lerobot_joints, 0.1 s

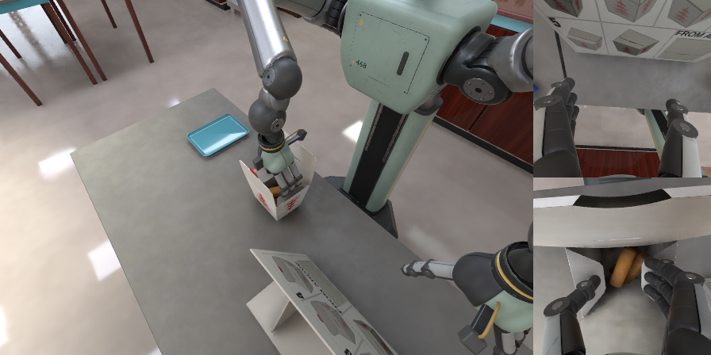R joints 119 4 -119 91 -63 35 86, 499 9 946, -12 0 -99, 0 100 0, 64, tips 0 -41 145, 23 40 147, 0 40 146, -23 40 147. L joints -24 143 12 94 -61 44 -146, 517 449 1069, 0 0 -100, 0 -100 0, 126, tips 0 76 145, 23 -74 147, 0 -74 147, -23 -74 147. Torso joints 678. Base. Camera 789 358 1531, -36 -50 -79, -78 62 -4
{"right_j1.pos": 118.8, "right_j2.pos": 3.9, "right_j3.pos": -119.2, "right_j4.pos": 90.9, "right_j5.pos": -63.2, "right_j6.pos": 35.2, "right_j7.pos": 86.2, "right_grip.pos": 51, "right_thumb_x.pos": 0.0, "right_thumb_y.pos": -41.3, "right_thumb_z.pos": 144.7, "right_index_x.pos": 23.0, "right_index_y.pos": 40.1, "right_index_z.pos": 146.7, "right_middle_x.pos": 0.0, "right_middle_y.pos": 40.3, "right_middle_z.pos": 146.4, "right_ring_x.pos": -23.0, "right_ring_y.pos": 40.2, "right_ring_z.pos": 146.6, "left_j1.pos": -24.3, "left_j2.pos": 142.6, "left_j3.pos": 11.8, "left_j4.pos": 94.4, "left_j5.pos": -61.1, "left_j6.pos": 44.3, "left_j7.pos": -146.1, "left_grip.pos": 100, "left_thumb_x.pos": 0.0, "left_thumb_y.pos": 75.7, "left_thumb_z.pos": 144.9, "left_index_x.pos": 23.0, "left_index_y.pos": -74.1, "left_index_z.pos": 146.5, "left_middle_x.pos": 0.0, "left_middle_y.pos": -74.1, "left_middle_z.pos": 146.5, "left_ring_x.pos": -23.0, "left_ring_y.pos": -74.1, "left_ring_z.pos": 146.5, "t1.pos": 677.6, "forward.pos": 0.0, "left.pos": 0.0, "turn_left.pos": 0.0}

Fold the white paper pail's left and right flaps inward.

{"right_j1.pos": 118.5, "right_j2.pos": 3.8, "right_j3.pos": -119.2, "right_j4.pos": 90.7, "right_j5.pos": -63.1, "right_j6.pos": 35.0, "right_j7.pos": 86.1, "right_grip.pos": 51, "right_thumb_x.pos": 0.0, "right_thumb_y.pos": -41.7, "right_thumb_z.pos": 144.7, "right_index_x.pos": 23.0, "right_index_y.pos": 40.5, "right_index_z.pos": 146.7, "right_middle_x.pos": 0.0, "right_middle_y.pos": 40.6, "right_middle_z.pos": 146.4, "right_ring_x.pos": -23.0, "right_ring_y.pos": 40.4, "right_ring_z.pos": 146.7, "left_j1.pos": -24.3, "left_j2.pos": 142.6, "left_j3.pos": 11.8, "left_j4.pos": 94.4, "left_j5.pos": -61.1, "left_j6.pos": 44.4, "left_j7.pos": -146.1, "left_grip.pos": 100, "left_thumb_x.pos": 0.0, "left_thumb_y.pos": 75.7, "left_thumb_z.pos": 144.9, "left_index_x.pos": 23.0, "left_index_y.pos": -74.1, "left_index_z.pos": 146.5, "left_middle_x.pos": 0.0, "left_middle_y.pos": -74.1, "left_middle_z.pos": 146.5, "left_ring_x.pos": -23.0, "left_ring_y.pos": -74.1, "left_ring_z.pos": 146.5, "t1.pos": 677.6, "forward.pos": 0.0, "left.pos": 0.1, "turn_left.pos": 0.0}
